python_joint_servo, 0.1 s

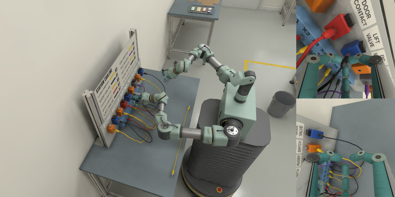R joints 100 48 -87 123 102 -120 -48, 546 -263 200, 60 -22 -77, -72 26 -64, 22, tips 0 -19 132, 17 10 133, -17 9 132. L joints 85 12 -92 88 41 -90 -64, 722 -1 166, 94 0 -35, 35 0 94, 17, tips 0 14 133, 16 -9 132, -14 -9 132. Torso joints 281. Base. Camera 265 911 1299, 23 -62 -75, -95 -31 -3
right.servo_j([1.752, 0.845, -1.527, 2.150, 1.779, -2.091, -0.842])
right.gripper.move(0.022)
right.move_thumb(0.000, -0.019, 0.132)
right.move_index(0.017, 0.010, 0.133)
right.move_middle(-0.017, 0.009, 0.132)
left.servo_j([1.478, 0.210, -1.613, 1.539, 0.720, -1.578, -1.123])
left.gripper.move(0.017)
left.move_thumb(0.000, 0.014, 0.133)
left.move_index(0.016, -0.009, 0.132)
left.move_middle(-0.014, -0.009, 0.132)
torso.move(0.281)
base.move(0.000, 0.000, 0.000)

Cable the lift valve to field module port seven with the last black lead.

right.servo_j([1.751, 0.845, -1.526, 2.148, 1.778, -2.090, -0.843])
right.move_index(0.016, 0.010, 0.133)
right.move_middle(-0.016, 0.009, 0.132)
left.servo_j([1.475, 0.209, -1.616, 1.530, 0.716, -1.567, -1.126])
left.gripper.move(0.012)
left.move_thumb(0.000, 0.015, 0.133)
left.move_index(0.012, -0.007, 0.133)
left.move_middle(-0.010, -0.006, 0.132)
